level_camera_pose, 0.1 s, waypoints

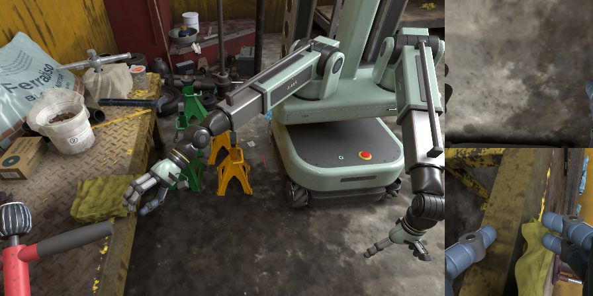R -245 575 403, -63 40 -66, -28 -92 -29, 43, tips 0 -31 145, 12 29 147, -12 30 147. L 499 828 389, 0 100 0, -100 0 -8, 126, tips 0 75 145, 12 -74 147, -12 -74 147. Camera 1024, -3 68 73, 100 4 0
R439644351437540434472408471043t500500500i500500500m500500500 L625707347500600500400500492126t500500500i500500500m500500500

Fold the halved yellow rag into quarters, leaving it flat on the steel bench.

R436645350437541434472409470043m500499500
